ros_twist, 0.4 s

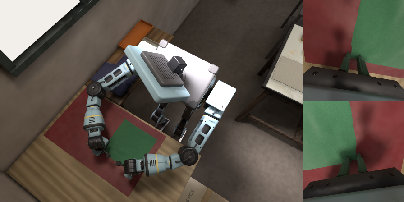R 599 -201 13, -3 0 -100, 100 3 -3, 21. L 599 35 13, -3 0 -100, -100 -2 3, 21. Base. Camera 684 222 1364, -36 -24 -90, -55 83 0

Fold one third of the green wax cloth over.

right_twist: {linear: {x: 0.001, y: 0.000, z: -0.002}, angular: {x: 0.00, y: 0.00, z: 0.00}}
right_gripper: {position: 0.016}
left_twist: {linear: {x: 0.000, y: 0.000, z: 0.000}, angular: {x: 0.00, y: 0.00, z: 0.00}}
left_gripper: {position: 0.015}
cmd_vel: {linear: {x: 0.000, y: 0.000}, angular: {z: 0.000}}
